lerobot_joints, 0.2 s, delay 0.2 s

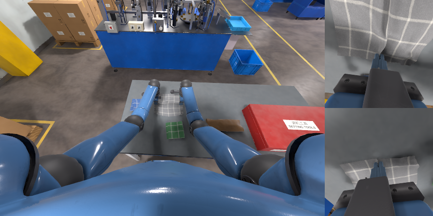R joints -6 32 64 0 -95 98, 623 -161 817, 1 0 -100, -100 4 -1, 2. L joints -16 38 54 0 -91 -76, 629 55 817, 1 0 -100, -100 4 -1, 2. Torso joints 671. Base. Head 0 58. Camera 100 0 1582, 53 0 -85, 0 -100 0
{"right_j1.pos": -5.8, "right_j2.pos": 32.0, "right_j3.pos": 63.6, "right_j4.pos": 0.0, "right_j5.pos": -94.9, "right_j6.pos": 97.9, "right_grip.pos": 2, "left_j1.pos": -16.5, "left_j2.pos": 37.6, "left_j3.pos": 53.8, "left_j4.pos": -0.3, "left_j5.pos": -90.6, "left_j6.pos": -75.7, "left_grip.pos": 2, "t1.pos": 670.6, "forward.pos": 0.0, "left.pos": 0.0, "turn_left.pos": 0.0, "pan.pos": -0.1, "tilt.pos": 58.0}

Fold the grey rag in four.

{"right_j1.pos": -5.9, "right_j2.pos": 29.1, "right_j3.pos": 75.2, "right_j4.pos": -0.4, "right_j5.pos": -99.6, "right_j6.pos": 97.9, "right_grip.pos": 1, "left_j1.pos": -16.5, "left_j2.pos": 34.5, "left_j3.pos": 66.1, "left_j4.pos": -0.8, "left_j5.pos": -96.1, "left_j6.pos": -75.6, "left_grip.pos": 1, "t1.pos": 670.9, "forward.pos": 0.2, "left.pos": 0.2, "turn_left.pos": 0.0, "pan.pos": 0.0, "tilt.pos": 58.0}
